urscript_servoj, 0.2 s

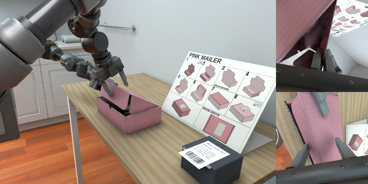R joints 130 -2 -116 113 -59 3 -70, 501 -11 141, 42 2 -91, 91 5 42, 70. L joints 81 51 -102 121 2 -1 14, 520 68 129, 33 -92 -19, 50 0 87, 8. Torso joints 606. Base. Camera 150 -774 425, 48 81 -34, 86 -51 0
servoj([2.2602, -0.0318, -2.0256, 1.9770, -1.0264, 0.0578, -1.2249]) # right
rq_move(92) # right
servoj([1.4107, 0.8934, -1.7740, 2.1051, 0.0430, -0.0163, 0.2380]) # left
rq_move(237) # left
set_torso([0.606])
set_base([0.000, 0.000, 0.0000])

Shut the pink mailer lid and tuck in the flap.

servoj([2.2481, -0.0355, -2.0347, 1.9754, -1.0252, 0.0367, -1.2230]) # right
rq_move(93) # right
servoj([1.3940, 0.8937, -1.7760, 2.1079, 0.0607, -0.0136, 0.1939]) # left
rq_move(243) # left
